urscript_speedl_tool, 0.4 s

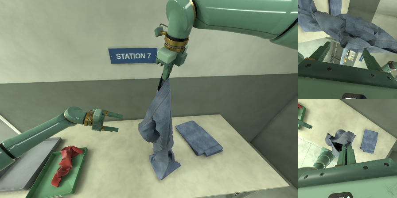R 70 153 391, -8 93 35, 68 -20 70, 3. L -164 408 364, 92 37 13, 37 -93 5, 93. Base. Head -6 34. Camera 1736, 0 57 82, 100 0 0

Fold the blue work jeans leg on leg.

speedl(in_tool([0.003, 0.002, 0.000, 0.03, 0.00, -0.43]), a=5) # right
rq_move(244) # right
speedl(in_tool([-0.022, 0.011, 0.003, -0.04, 0.06, -0.01]), a=5) # left
rq_move(28) # left
set_base([0.000, 0.000, 0.000])
set_head([0.00, 0.00])
